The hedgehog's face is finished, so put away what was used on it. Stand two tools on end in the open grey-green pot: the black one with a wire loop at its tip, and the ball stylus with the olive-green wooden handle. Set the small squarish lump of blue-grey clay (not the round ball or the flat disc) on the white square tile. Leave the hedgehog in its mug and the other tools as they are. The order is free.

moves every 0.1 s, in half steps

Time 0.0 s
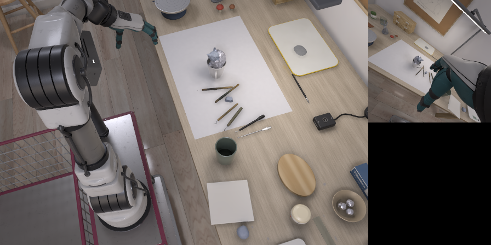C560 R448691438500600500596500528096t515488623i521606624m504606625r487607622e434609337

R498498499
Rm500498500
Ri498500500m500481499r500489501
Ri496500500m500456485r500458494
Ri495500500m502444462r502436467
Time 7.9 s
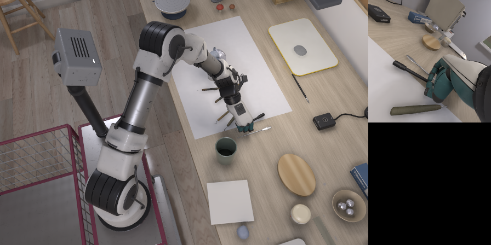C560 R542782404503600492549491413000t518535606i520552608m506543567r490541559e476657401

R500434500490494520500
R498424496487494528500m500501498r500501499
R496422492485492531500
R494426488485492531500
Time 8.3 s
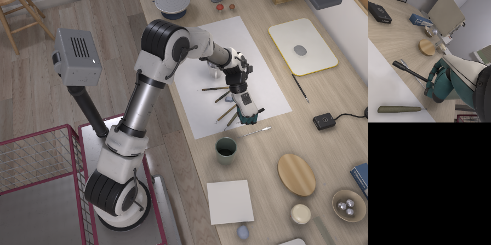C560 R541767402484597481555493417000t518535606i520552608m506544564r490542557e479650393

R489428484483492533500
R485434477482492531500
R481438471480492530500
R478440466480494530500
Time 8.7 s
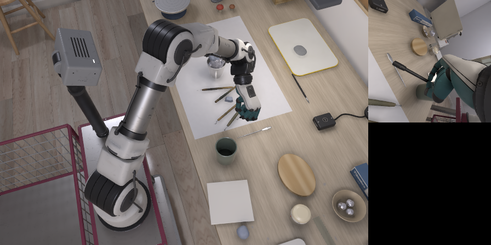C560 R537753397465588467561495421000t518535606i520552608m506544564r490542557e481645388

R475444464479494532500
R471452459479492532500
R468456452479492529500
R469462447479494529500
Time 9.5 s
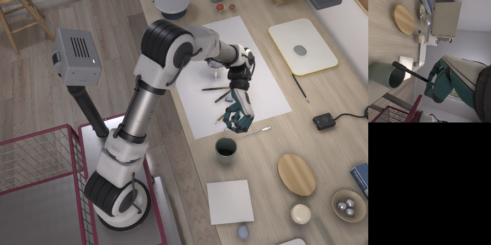C560 R523736374439551439570499429000t518535606i520552608m506544564r490542557e481639381

R467484453475494527500
R475494464478496523500
R482502474481496519500
R489502487490496510500
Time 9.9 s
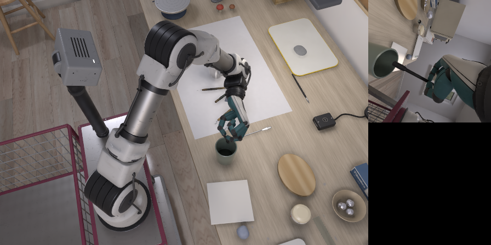C560 R518735367435532431573500431000t518535606i520552608m506544564r490542557e483641382

R494500495496498505500
hold
hold
R495520496
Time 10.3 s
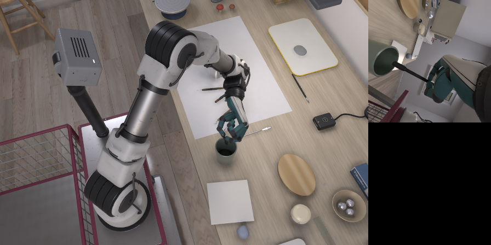C560 R518735367435531431573500432000t518535606i520552608m506544564r490542557e483642383

R494544495
R495568496
R498582499
R498578499
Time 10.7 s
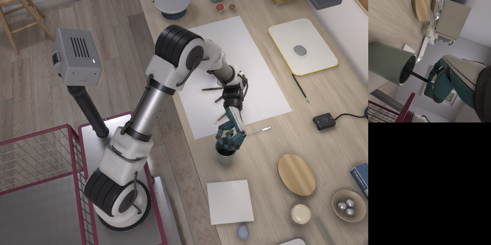C560 R517751366435530430573500432000t518535606i520552608m506544564r490542557e488650388

R497562498
R497540498
R498522499
R500508500
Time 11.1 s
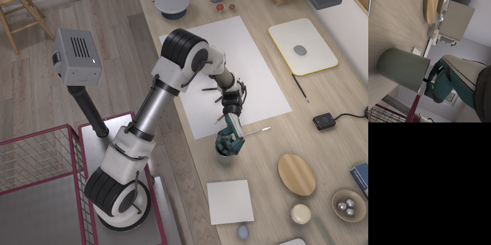C560 R517759366435531431573500432000t518535606i520552608m506544564r490542557e491657392

hold
hold
Rt501503498
Rt501502499i500496498
Rt500501499i500499499
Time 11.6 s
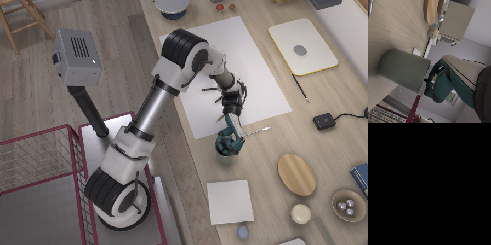C560 R517760366435531431573500432000t518535606i520551608m506544564r490542557e491658392

R499498502t500499500i500501500
Rt499496501i500503500
Rt500494502i500505500
Rt499491501i498514500m500499504r500499504
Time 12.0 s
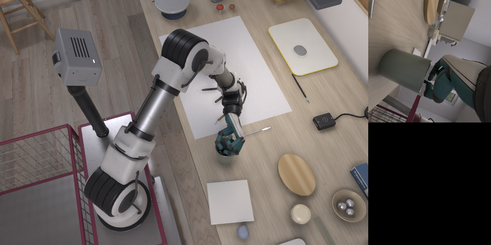C560 R517760366435531431573500432003t518531607i520554608m506544564r490542557e491658392

Rt500496500i498512500m500499507r500499505
Rt500499499m500499507r500499506
Rt500502499m500500506r500499505
hold
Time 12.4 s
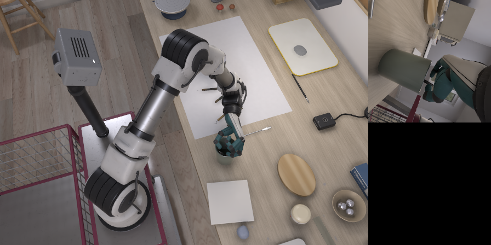C560 R517760366435531431573500432012t517527607i518566608m506543572r490541564e491658392

hold
Rr500500501
R502496501501500498500m500500501
R508488509509500492500
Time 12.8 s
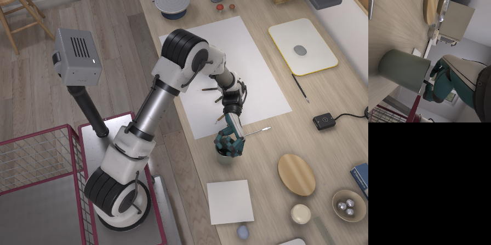C560 R518759367435532431573500432012t517528606i518566608m506543574r490540566e491658392

R514480518516500485500
R519474529521500481500
R522472538525500479500
R521474545528502476500
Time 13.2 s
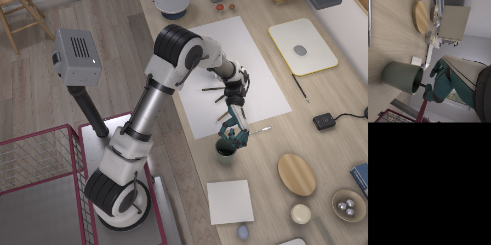C560 R523755374441552438573501432012t517528606i518566608m506543574r490540566e487650388

R518482550528502476500
R514490552527500477500
R509496552528500479500
R505502551528500479500
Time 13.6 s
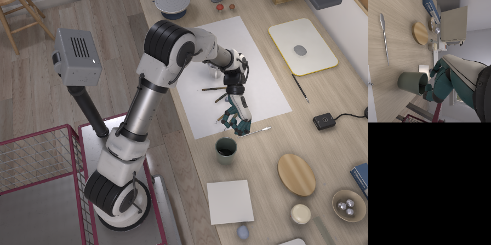C560 R526755386451573452573503432012t517528606i518566608m506543574r490540566e482644385

R502508551529500477500
R499512552529498477500
R499516549528498479500
R497522548528500479500e485488497
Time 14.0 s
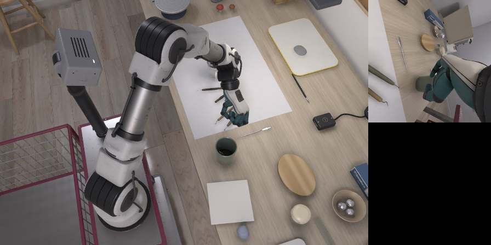C560 R527759398465588468574506433012t517528606i518566608m506543574r490540566e477640385

R495526544529500477500
R495534536531500478500
R495540531531498478500
R497544520528498479500
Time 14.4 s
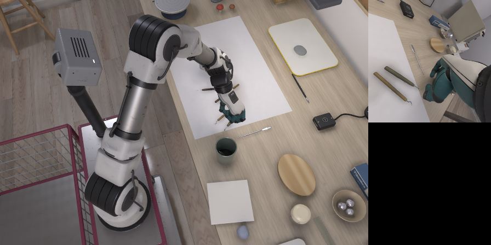C560 R526768406479597488576508435012t517528606i518566608m506543574r490540566e474639385

R496542512528498479500
R496534505527498480500
R497524500523498485500
R498512499513500492500
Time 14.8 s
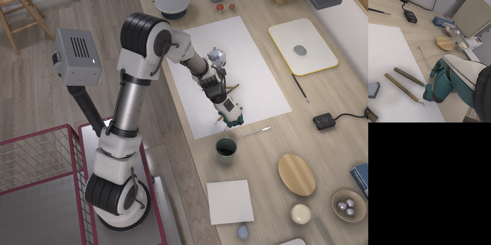C560 R527775408491599506578510438012t517528606i518566608m506543574r490540566e469639389

R498502499505500496500
hold
hold
R501512498
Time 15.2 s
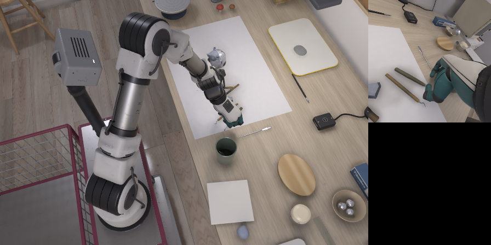C560 R527775408492599507578510438012t517528606i518566608m506543574r490540566e468639389

R503528500
R502540501
R499540502
R499532502
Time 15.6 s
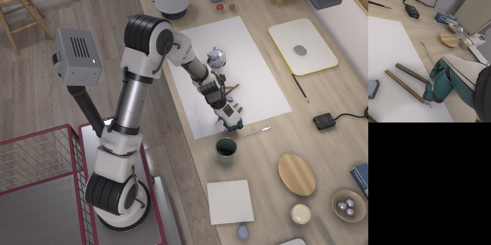C560 R527784408492599507578510438012t517528606i518566608m506543574r490540566e469645395

R499522502
hold
R498500499
Ri499499500
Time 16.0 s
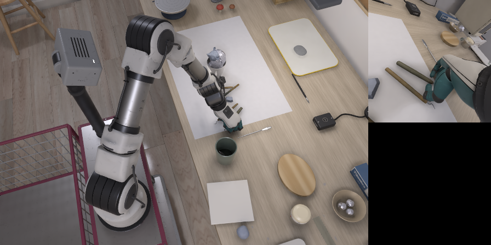C560 R527786408492599507578510438012t517528606i518566608m506543574r490540566e469648397

hold
hold
R498500499t500505500i500495500
hold
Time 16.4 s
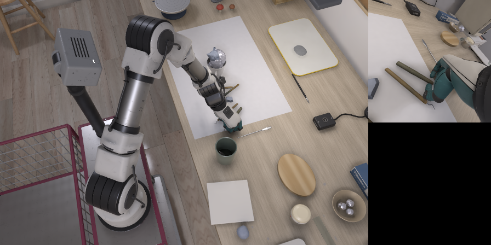C560 R527787408492599507578510438008t517530607i518564608m506543574r490540566e469648397

Ri500495500
Ri500495500
Rt500501500i500495500
Rt500502500i500495500
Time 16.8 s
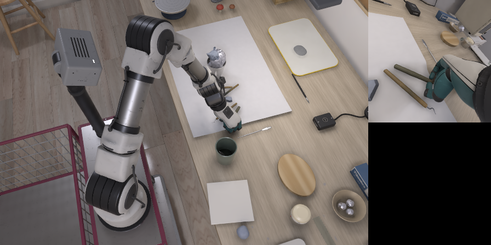C560 R527787408492599507578510438002t517533607i518558608m506543574r490540566e469648397

Rt500503500i500495500
Rt500503500i500495500
Rt500499499i500499499
Rt501503498i501496498m500500498r500500499
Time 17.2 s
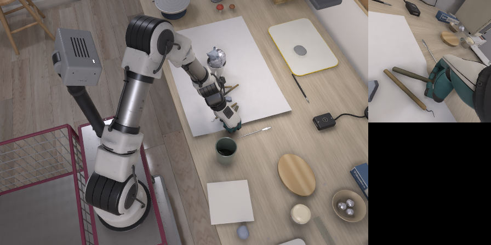C560 R527787408492599507578510438001t517534607i519556608m506543574r490540566e469648397

Rt501504497i501495497m500500497r500500497
Rm500500497
Rm500500497r500500497
Rm500500497r500500497
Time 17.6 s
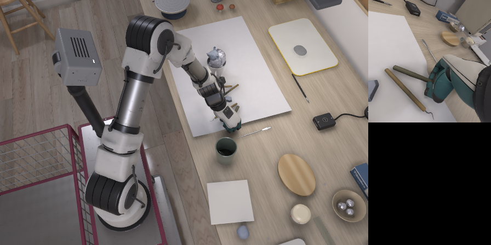C560 R527787408492599507578510438000t518535606i519555607m507543571r490540562e469648397

Rm500500497
Rm500500497r500500497
hold
Rm500500497r500501498
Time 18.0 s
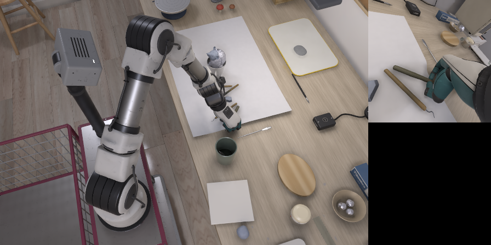C560 R527787408492599507578510438000t518535606i519555607m507543567r490540559e469648397

hold
hold
Rm500501499r500501499
hold
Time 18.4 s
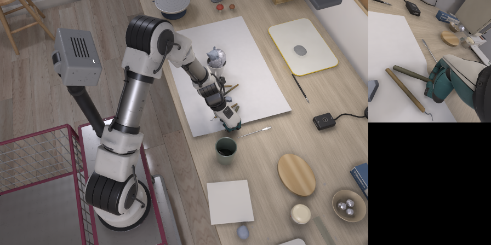C560 R527787408492599507578510438000t518535606i519555607m507544565r490542558e469648397

hold
hold
hold
hold
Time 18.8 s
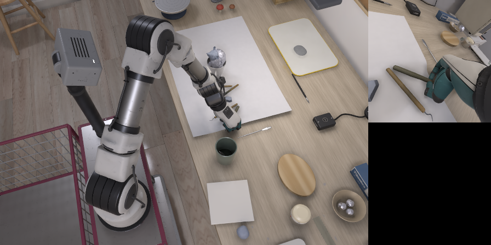C560 R527787408492599507578510438000t518535606i519555607m507544565r490542558e469648397

hold
hold
hold
hold
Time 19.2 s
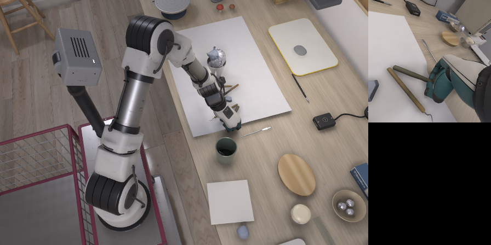C560 R527787408492599507578510438000t518535606i519555607m507544565r490542558e469648397

hold
hold
hold
hold
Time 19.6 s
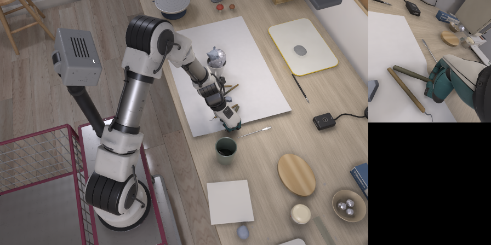C560 R527787408492599507578510438000t518535606i519555607m507544565r490542558e469648397

hold
hold
hold
hold
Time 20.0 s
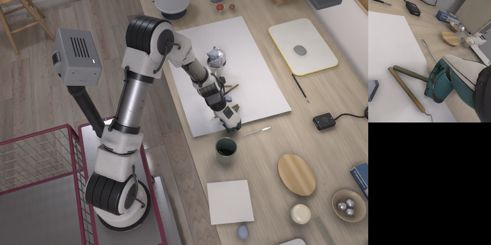C560 R527787408492599507578510438000t518535606i519555607m507544565r490542558e469648397

hold
hold
hold
hold
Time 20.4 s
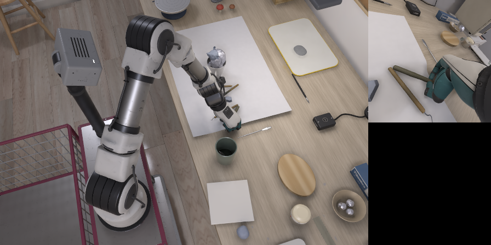C560 R527787408492599507578510438000t518535606i519555607m507544565r490542558e469648397

hold
hold
hold
hold
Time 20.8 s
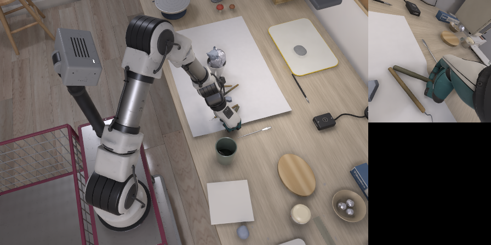C560 R527787408492599507578510438000t518535606i519555607m507544565r490542558e469648397

hold
hold
hold
hold
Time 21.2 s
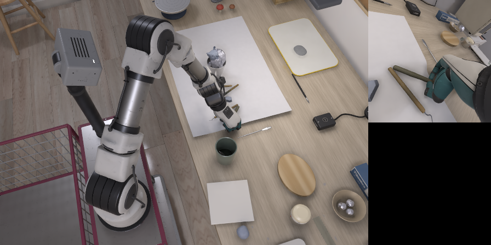C560 R527787408492599507578510438000t518535606i519555607m507544565r490542558e469648397

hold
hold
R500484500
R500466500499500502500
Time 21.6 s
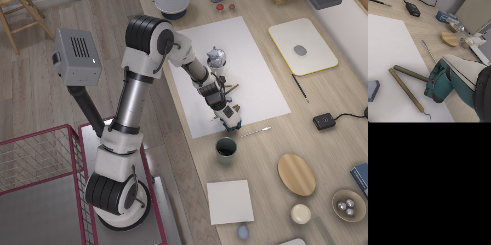C560 R527785408492599507578510438000t518535606i519555607m507544565r490542558e469647396

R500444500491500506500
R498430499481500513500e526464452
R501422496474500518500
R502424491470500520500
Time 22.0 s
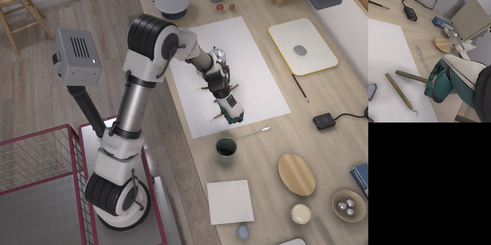C560 R527770407483598492577509437000t518535606i519554607m507544565r490542558e473640388

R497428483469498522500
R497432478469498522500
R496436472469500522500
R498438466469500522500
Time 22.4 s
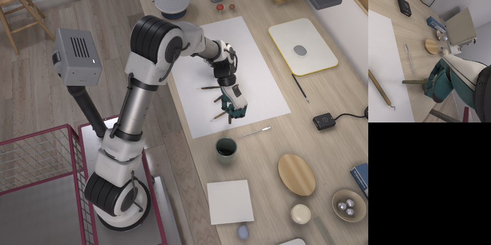C560 R526756402468590471576506435000t518535605i519554607m507544565r490542558e475638383

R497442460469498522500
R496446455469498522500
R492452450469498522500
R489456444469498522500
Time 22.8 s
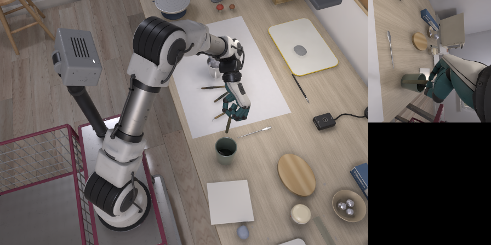C560 R525745391456575452576504436000t518535605i519554607m507544565r490542558e477637382

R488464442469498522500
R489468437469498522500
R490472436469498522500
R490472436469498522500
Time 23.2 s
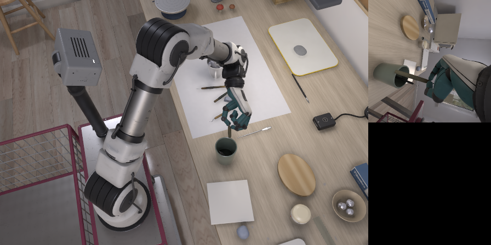C560 R523738377446554436577501436000t518535605i519554607m507544565r490542558e479638381

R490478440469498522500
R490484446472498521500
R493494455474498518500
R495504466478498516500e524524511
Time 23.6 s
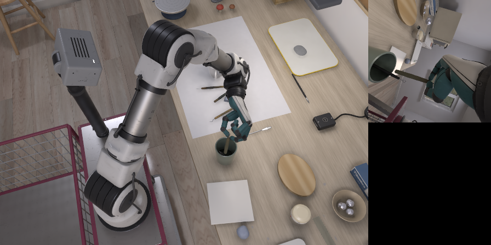C560 R521735366440532426578500437000t518535605i519554607m507544565r490542558e482640382

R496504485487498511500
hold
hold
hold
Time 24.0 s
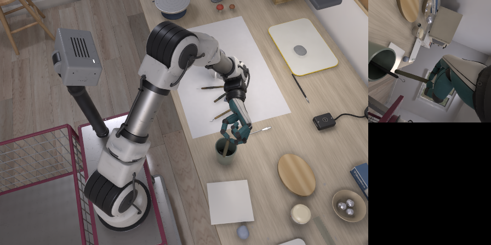C560 R521735365440527425578500438000t518535605i519554607m507544565r490542558e484642383

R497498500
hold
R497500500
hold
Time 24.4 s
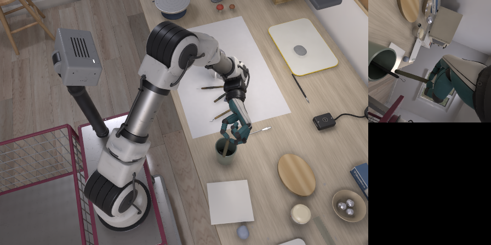C560 R521735365440527425578500438000t518535605i519554607m507544565r490542558e484643383

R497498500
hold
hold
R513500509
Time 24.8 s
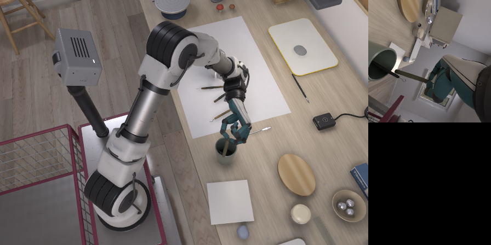C560 R521735365440528425578500438000t518535605i519554607m507544565r490542558e484643383

R525508516
R522534514
R510558507
R500572503
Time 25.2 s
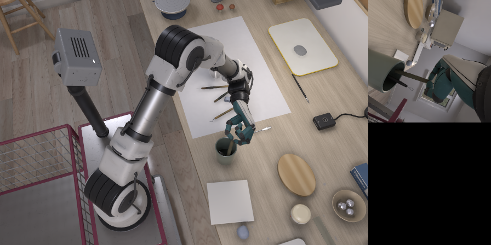C560 R525745368440527425578500438000t518535605i519554607m507544565r490542558e488649387

R497572500
R497568498
R498558499
R500540497
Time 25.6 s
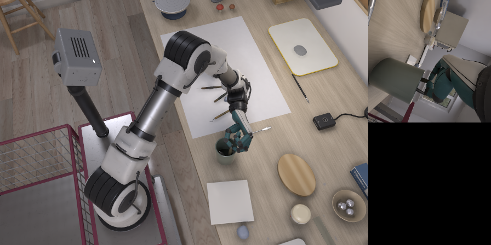C560 R525759368440527425578500438000t518535605i519554607m507544565r490542558e492660392

R500524497
R498510499
hold
hold
R498498499
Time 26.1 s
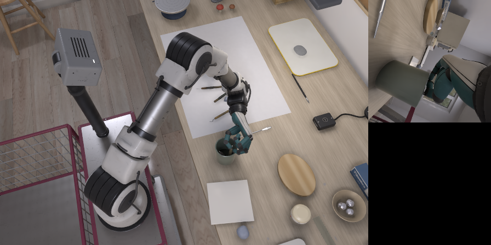C560 R525761368440528425578500438000t517535606i519555608m507544565r490542558e493662393

Rt501503499i501497499
Rt500501500i500499500
R500498500t500499500i500501500
Rt500496502i499504500
Rt500494501i499506499
